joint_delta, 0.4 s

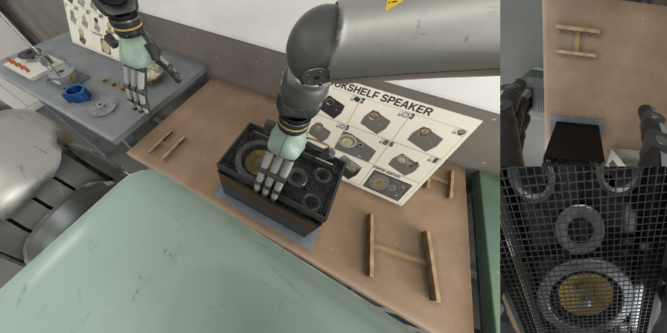R joints 123 -4 -103 107 -65 27 21, 372 101 183, 0 0 -100, -100 -3 0, 126, tips 0 -97 130, 23 94 134, 0 93 134, -23 93 135. L joints 8 132 -10 118 -69 37 -59, 362 495 262, -1 0 -100, 100 6 -1, 126, tips 0 76 145, 23 -74 147, 0 -74 147, -23 -74 146. Torso joints 658. Base. Camera 112 39 590, 45 27 -85, 52 -85 0

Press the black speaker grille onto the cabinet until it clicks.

R498499499502501497502500t500517510i500491506m500491505r500489506 Lt500500500i500499500m500500500r500500500 B500500500
